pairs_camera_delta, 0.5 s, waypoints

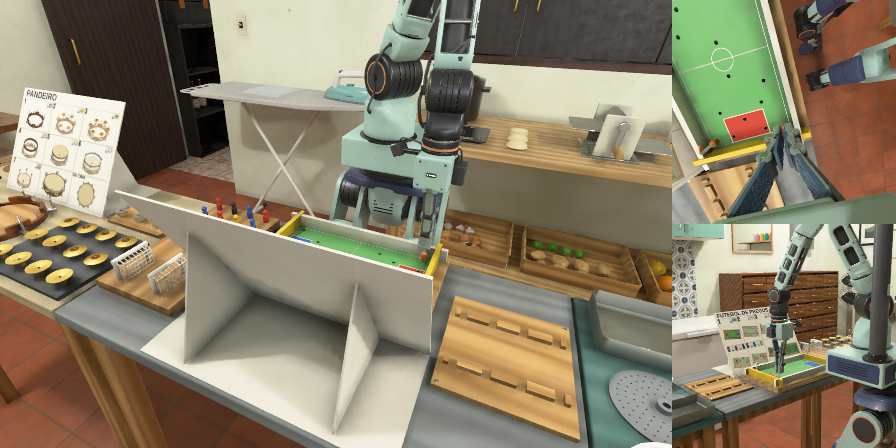R 180 28 738, -1 87 50, 43 -45 78, 4. Base. Camera 1296, 1 -86 -50

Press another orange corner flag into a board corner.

position x=+0 y=+4 z=+2 rotation rx=+0.1 ry=+0.0 rz=-0.1 grip=-4 | base forward=+0 left=+0 turn_left=+0.0
